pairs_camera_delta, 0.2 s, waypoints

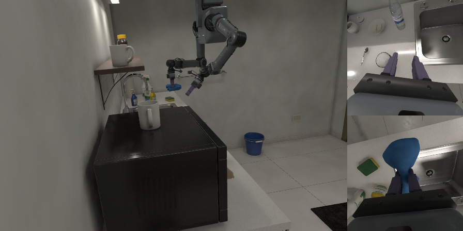R -10 -275 2245, 8 95 30, 16 29 -94, 20. L 106 -163 1787, -61 79 -2, -1 2 100, 40. Base. Camera 1509, -8 -95 -30

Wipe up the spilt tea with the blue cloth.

R: position x=+0 y=+0 z=+0 rotation rx=+0.0 ry=+0.1 rz=+0.0 grip=-8 | L: position x=+0 y=+0 z=+0 | base forward=+0 left=+2 turn_left=+0.0
